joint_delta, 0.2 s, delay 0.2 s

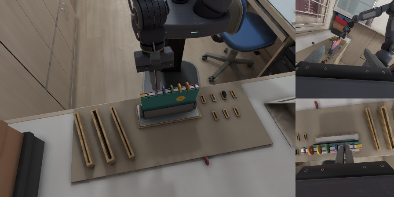R joints -25 37 -17 98 -17 32 11, 547 -119 206, 32 7 -94, 20 -98 0, 4. L joints 64 14 -4 113 50 103 48, 294 340 339, 48 -88 -7, -83 -47 31, 110. Torso joints 530. Camera 887 -114 684, -52 -5 -85, -3 100 -4

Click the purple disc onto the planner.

R502505499503499491500496
